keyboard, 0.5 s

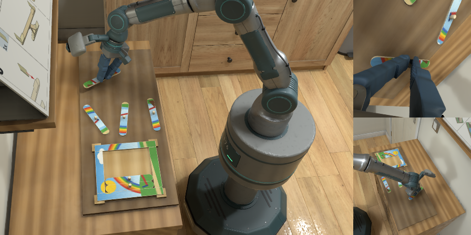R -163 1082 1017, -29 94 -19, -78 -34 -53, 8. Camera 1143, 8 78 62, 99 -10 0

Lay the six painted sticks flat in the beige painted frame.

> d17 r8 s47 q19
